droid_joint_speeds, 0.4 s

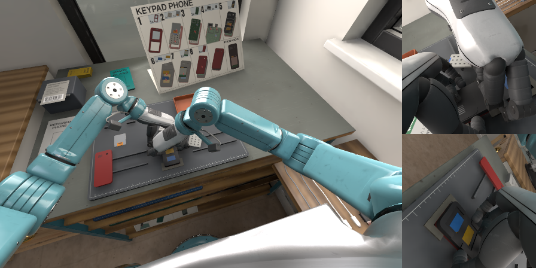R joints 45 21 -51 110 54 -76 -32, 423 0 11, 20 0 -98, -1 100 0, 32, tips 16 14 108, 16 80 109, 6 44 75. L joints 57 10 -47 72 79 -88 -39, 454 1 8, -34 -1 -94, -2 100 0, 33, tips 16 -14 108, 15 -80 109, 6 -44 74. Torso joints 294. Base. Camera 143 -20 479, 56 -16 -81, -28 -96 0

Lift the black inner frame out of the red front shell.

[0.00, 0.00, 0.00, 0.00, 0.00, 0.00, 0.00, 0.74, 0.003, 0.013, -0.005, 0.002, -0.013, -0.005, 0.000, 0.000, 0.000, 0.00, 0.00, 0.00, -0.01, 0.00, 0.01, -0.01, 0.74, 0.003, -0.013, -0.004, 0.003, 0.013, -0.003, 0.000, 0.000, 0.000, 0.000, 0.000, 0.000, 0.000]
